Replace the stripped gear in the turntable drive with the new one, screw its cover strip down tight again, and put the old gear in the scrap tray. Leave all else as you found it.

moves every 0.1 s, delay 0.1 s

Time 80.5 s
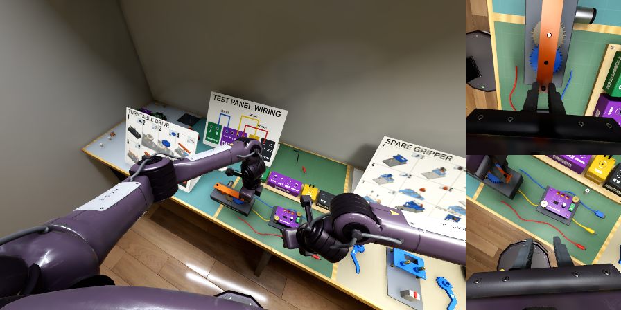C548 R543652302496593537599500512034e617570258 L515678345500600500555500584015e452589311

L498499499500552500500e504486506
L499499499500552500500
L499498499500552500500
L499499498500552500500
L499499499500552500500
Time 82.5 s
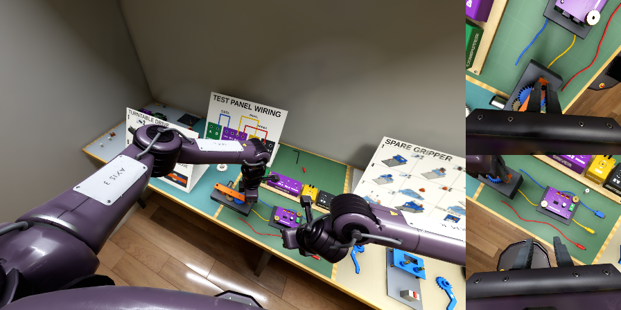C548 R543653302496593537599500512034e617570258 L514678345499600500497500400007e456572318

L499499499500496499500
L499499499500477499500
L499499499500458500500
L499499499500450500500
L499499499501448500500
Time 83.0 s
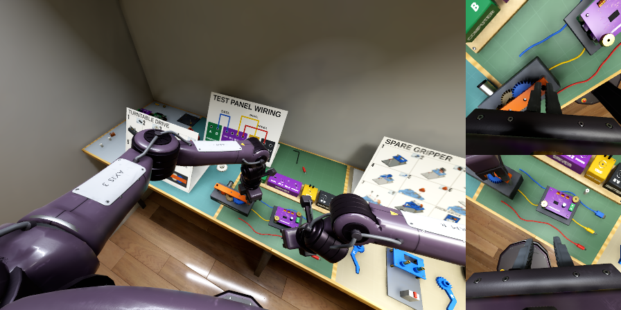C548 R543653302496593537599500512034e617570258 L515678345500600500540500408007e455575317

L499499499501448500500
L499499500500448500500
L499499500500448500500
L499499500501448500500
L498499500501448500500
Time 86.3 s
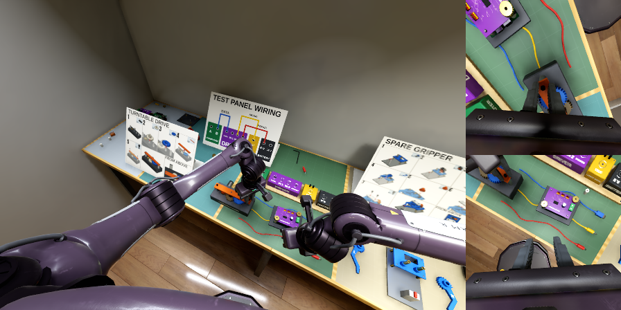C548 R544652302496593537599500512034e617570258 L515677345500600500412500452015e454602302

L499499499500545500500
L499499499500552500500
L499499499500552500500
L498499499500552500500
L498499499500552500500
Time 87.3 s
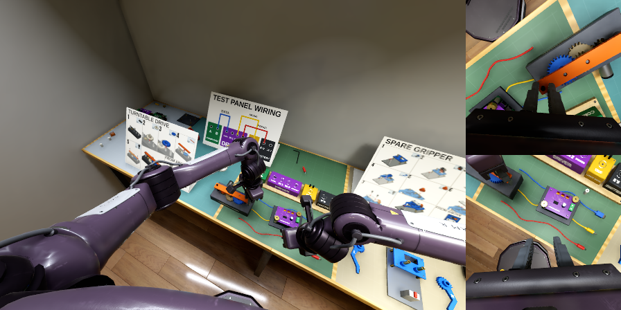C548 R543652302496593537599500512034e617570258 L515677345499600500468500595015e452594309

L499499499500552499500
L499499499500552500500
L498499499500552500500
L499498499500552500500e503486507
L499499499500553500500
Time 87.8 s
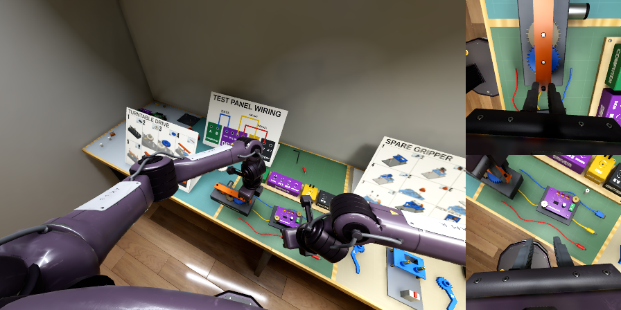C548 R544652302496593537599500512034e617570258 L515677345500600500563500578015e452589312

L500499499500552500500
L499499498499552500500
L499498499499552500500
L499499499500552499500
L499499499500552499500
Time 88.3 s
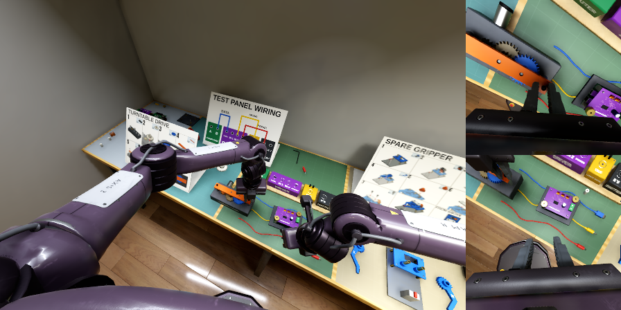C548 R543652302496593537599500512034e617570258 L515677345499600500599501488015e453582315

L498499499500552500500
L499499499500552500500
L499499499500552500500
L499499499500552500500
L498499499500548500500
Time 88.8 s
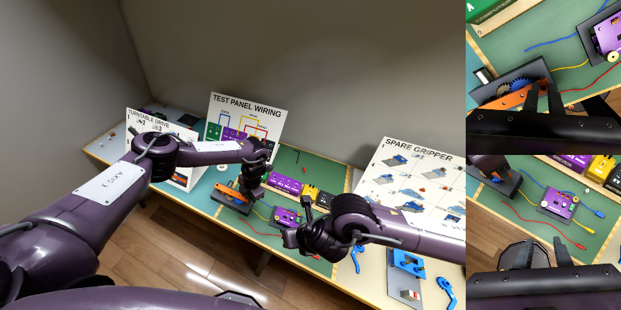C548 R543652302496593537599500512034e617570258 L515677345499600500543501410015e455575317

L499499499500530499500
hold
hold
L498499499500500500485
hold
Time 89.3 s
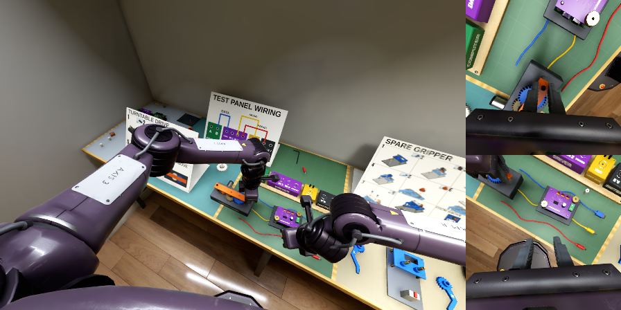C548 R543652302496593537599500512034e617570258 L515677345500600500497500400015e455572318

hold
hold
hold
hold
L499499499500496500500
L499499499500477500500
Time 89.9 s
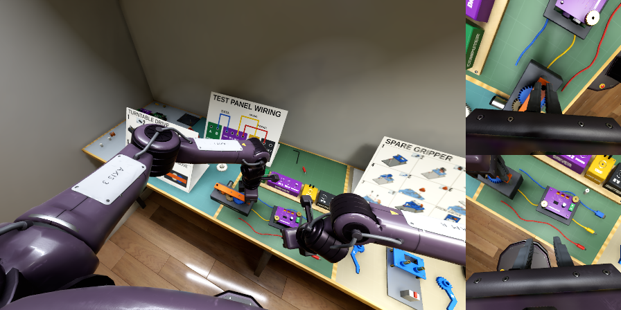C548 R543652302496593537599500512034e617570258 L514677345500600500497500400007e455572318

L499499499500458500500
L499499499500450500500
L499499499500448500500
L499499499501448500500
L499499499501448500500
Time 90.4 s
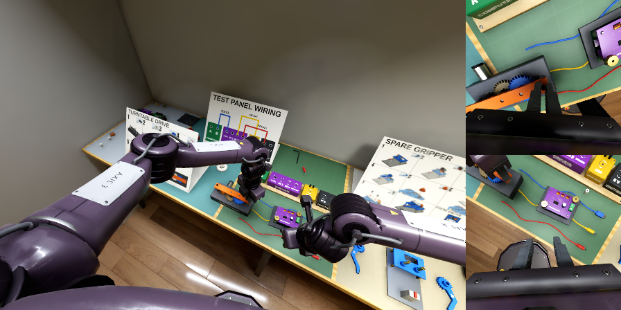C548 R544652302496593537599500512034e617570258 L515677345500600500565500424007e454577316

L499499500500448500500
L499499500500448500500
L498499500501448500500
L498499500501448500500
L498499500501448500500
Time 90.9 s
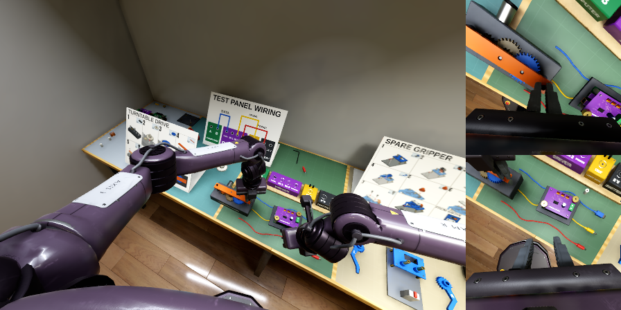C548 R543652302496593537599500512034e617570258 L515677345500600500599500515007e452584314

L498499500501448500500
L498499499500448500500
L498499499500447500500
L498499499500448500500
L498499499500448500500
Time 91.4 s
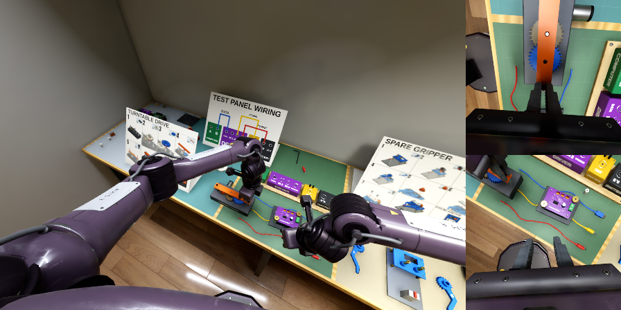C548 R543652302496593537599500512034e617570258 L515677345500600500540500592007e451590311

L497499499500448500500
L497499499500448501500
L497499499500448501500
L498499499500448500500
L498499498500448500500
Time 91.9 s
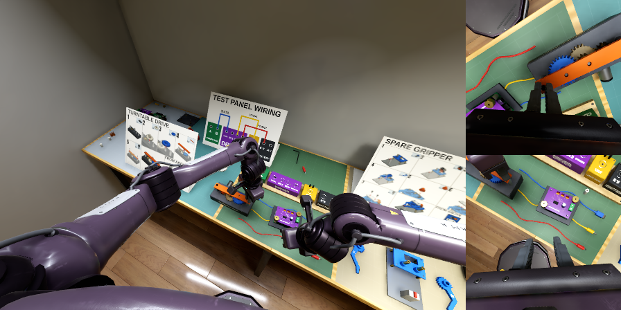C548 R543652302496593537599500512034e617570258 L515677345500600500444500583007e452595307

L498499498500448500500
L498499498500448500500e504504496
L498499498500448500500
L498500498500448500500
L498500498500452500510
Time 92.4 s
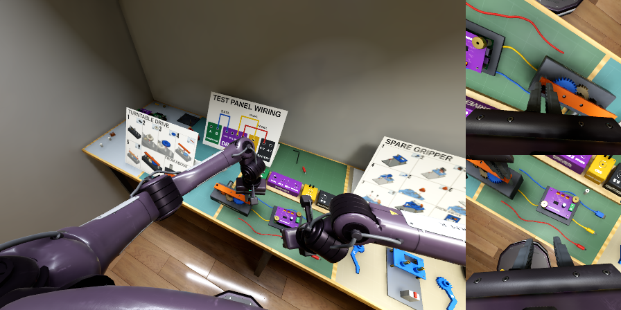C548 R543653302496593537599500512034e617570258 L515677345500600500400500497007e453599304

L498500498500470500508
hold
hold
hold
hold
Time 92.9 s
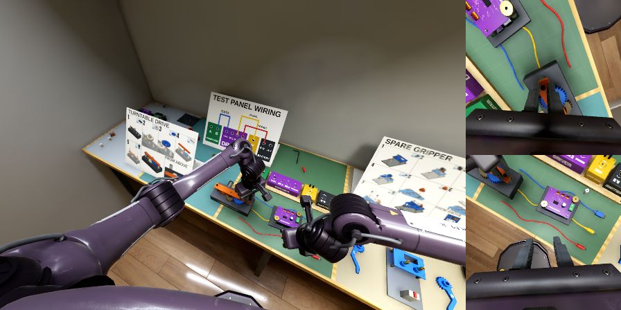C548 R543653302496593537599500512034e617570258 L514678345500600500412500452015e453602302

L500498499500500500500
hold
hold
hold
L499499499500523500500
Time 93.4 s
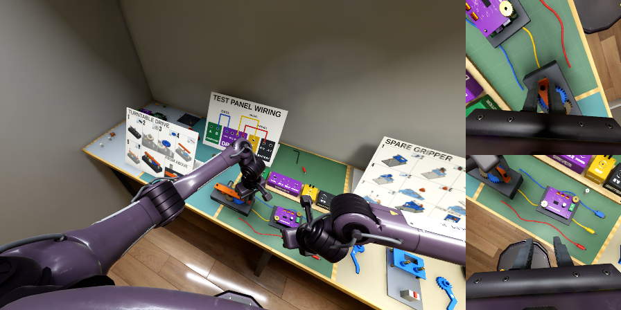C548 R543653302496593537599500512034e617570258 L514677345500600500412500452015e454602302

L499499499500545500500
L499499499500551500500
L499499499500552500500
L498499499500552500500
L498499499500552500500
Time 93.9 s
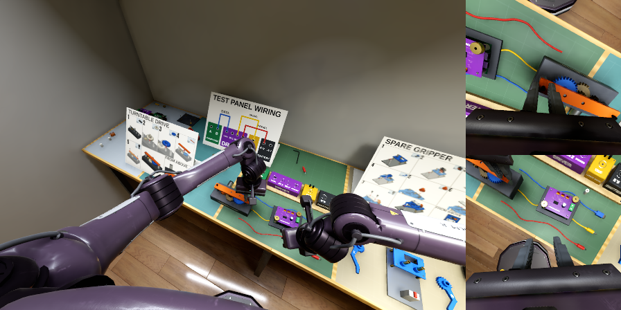C548 R544653302496593537599500512034e617570258 L515678345499600500403499524015e453598305

L499499499500552500500
L499498499499552499500
L499499499499553500500
L499499499500552500500
L499499499500552500500
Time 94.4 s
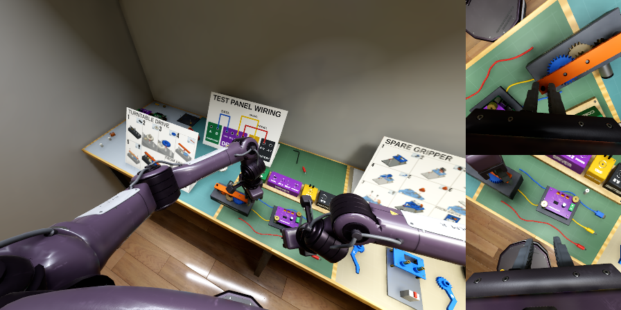C548 R544653302496593537599500512034e617570258 L515677345500600500469500595015e452593309

L499499499500552500500
L499499499500552500500
L498499499500552500500
L499499499500552499500
L499499499500552499500e503487507
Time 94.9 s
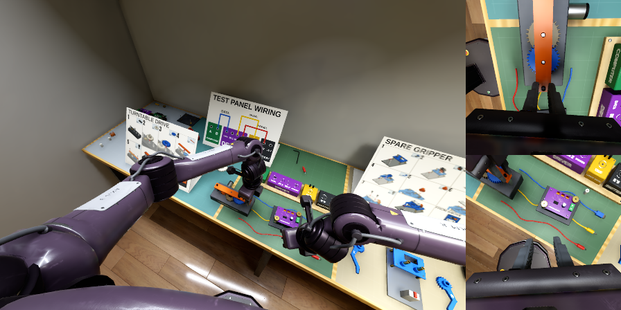C548 R543653302496593537599500512034e617570258 L515677345499600500563500577015e452588312

L499498499500552500500
L499498499500552500500
L499499498500552500500
L499499499500552500500
L499499499500552500500
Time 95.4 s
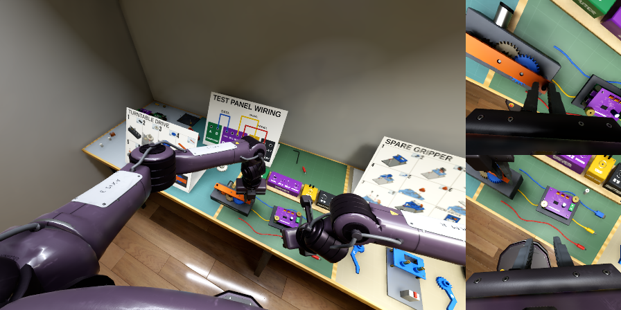C548 R543653302496593537599500512034e617570258 L515677345499600500599501488015e453582315

L499499499500552499500
L499499499499552500500
L499499499500552500500
L499499499500552500500
L498499499500549500500
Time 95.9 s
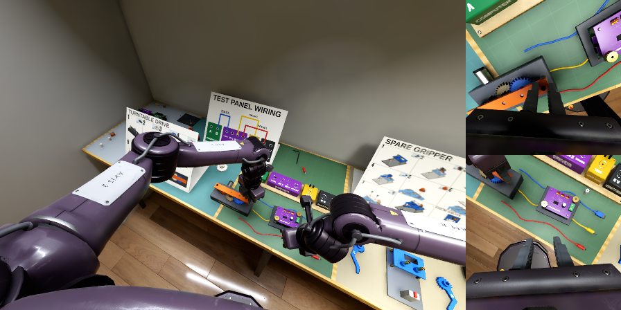C548 R543653302496593537599500512034e617570258 L515677345500600500543501410015e455575317

L499499499500530499500
hold
L498499499500501500500
L499499499500500500485
L499499499
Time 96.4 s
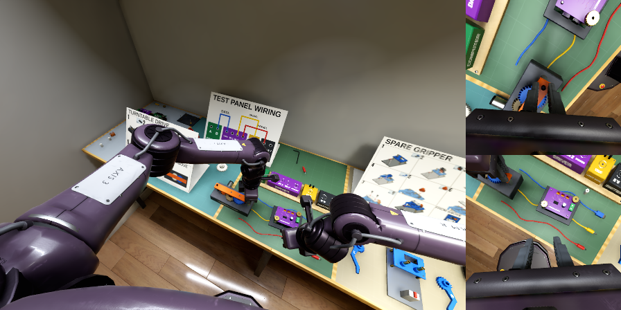C548 R544653302496593537599500512034e617570258 L515677345500600500497500400015e455572318

hold
hold
hold
hold
L499499499500496500500
L499499499500477500500
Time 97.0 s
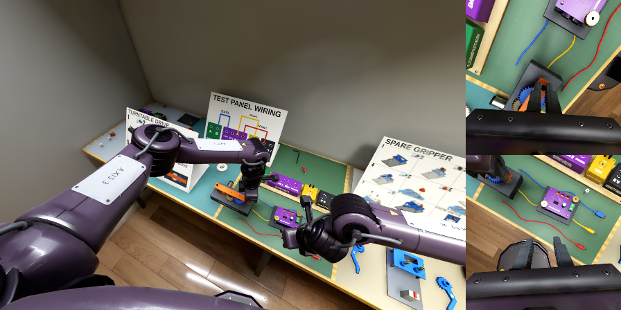C548 R543653302496593537599500512034e617570258 L515677345500600500497500400007e455572318

L499499499500457500500
L499499499500449500500
L499499499500448500500
L499499499500447500500
L498499499501447500500
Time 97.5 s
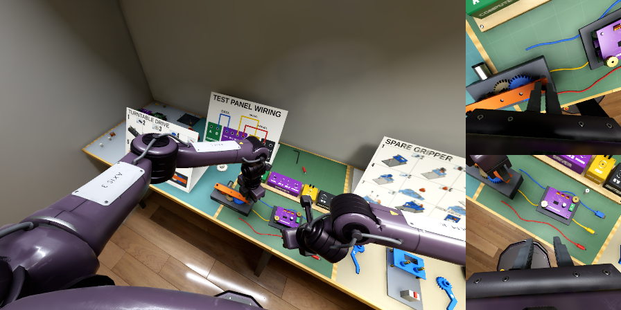C548 R544653302496593537599500512034e617570258 L515677345500600500566500425007e454578316

L498499499501447500500
L498499499500447500500
L498499499500447500500
L498499499500447500500
L498499499500447500500
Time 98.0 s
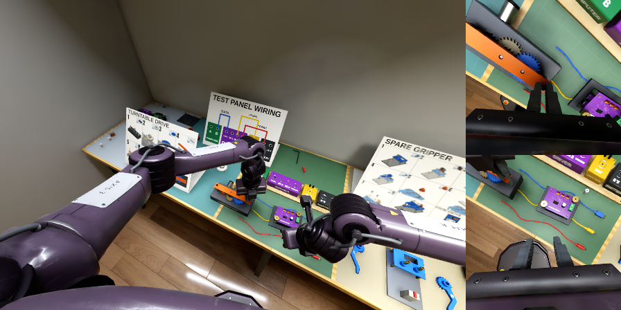C548 R543653302496593537599500512034e617570258 L515677345500600500598500518007e452584314

L498499499500447500500
L498499499500447500500
L498499499501447500500
L498499499501447501500
L498499499500447500500
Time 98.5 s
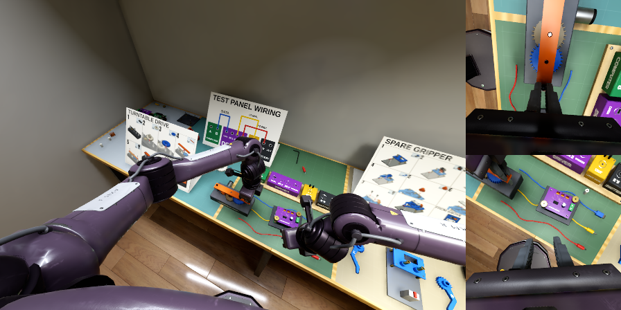C548 R543653302496593537599500512034e617570258 L515677345500600500536500593007e451590311

L498499499500448500500
L498499499500448500500
L498500499500447500500
L498500499500447500500
L498500499500447500500
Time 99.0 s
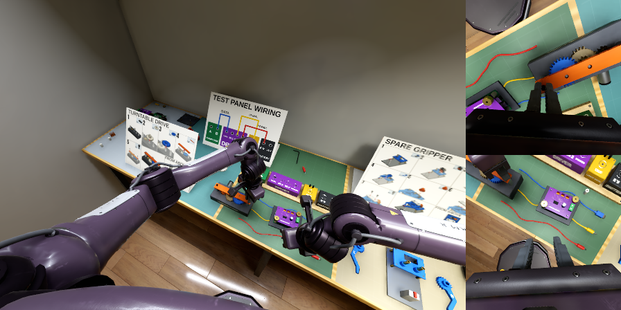C548 R543653302496593537599500512034e617570258 L515677345500600500439500579007e452595307

L498499499500447500500e503505496
L498499499500449500500
L498498498500451500500
L498498498500453500500
L499498499500457500500
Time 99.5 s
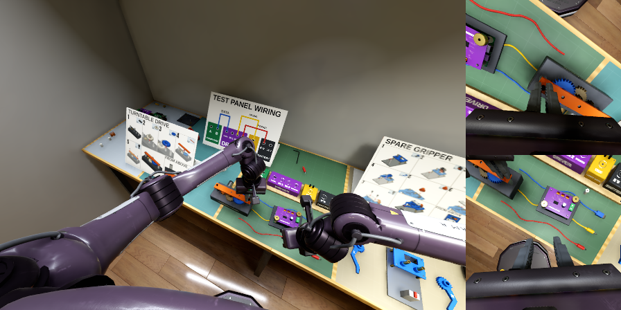C548 R543652302496593537599500512034e617570258 L515677345500600500400500492007e453599304

L499498499500473500500
hold
L499499498501499500500
hold
hold
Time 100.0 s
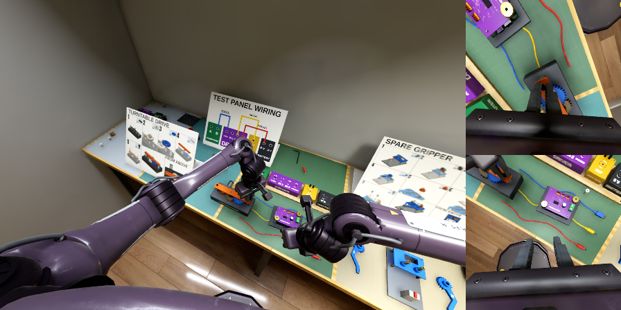C548 R544652302496593537599500512034e617570258 L515676345500600500412500452007e454601302

L499500499
L499501499500500500510
L499501499500500500508
hold
hold
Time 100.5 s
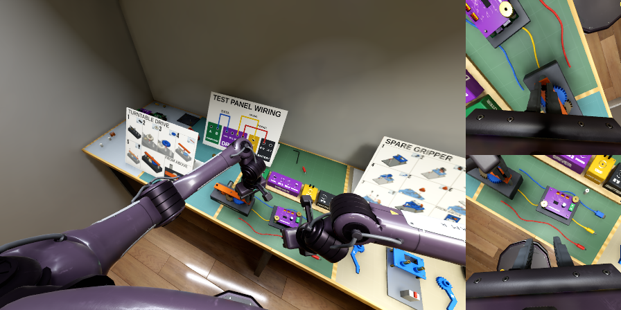C548 R543652302496593537599500512034e617570258 L515677345499600500412499452007e454601302

hold
hold
hold
hold
L498497499500513500500
L499495499500529500500
